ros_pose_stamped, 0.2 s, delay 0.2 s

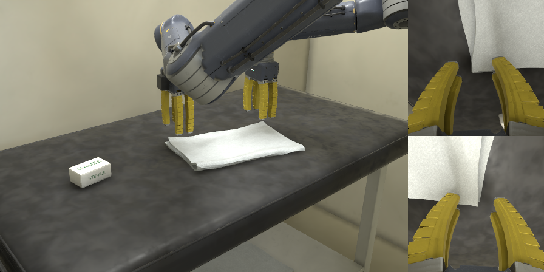R 653 88 48, 0 0 -100, 100 0 0, 57. L 654 341 48, 0 0 -100, -100 -3 0, 56. Camera -363 757 474, 83 -40 -38, -44 -90 0
right_pose: {position: {x: 0.6526, y: 0.0881, z: 0.0485}, orientation: {x: 0.707, y: 0.707, z: 0.001, w: 0.001}}
right_gripper: {position: 0.0570}
left_pose: {position: {x: 0.6540, y: 0.3414, z: 0.0477}, orientation: {x: -0.719, y: 0.695, z: 0.000, w: 0.002}}
left_gripper: {position: 0.0562}

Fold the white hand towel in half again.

right_pose: {position: {x: 0.6131, y: 0.0252, z: 0.1023}, orientation: {x: 0.707, y: 0.707, z: 0.000, w: -0.001}}
right_gripper: {position: 0.0767}
left_pose: {position: {x: 0.6245, y: 0.3451, z: 0.0733}, orientation: {x: -0.810, y: 0.586, z: -0.003, w: -0.001}}
left_gripper: {position: 0.0555}
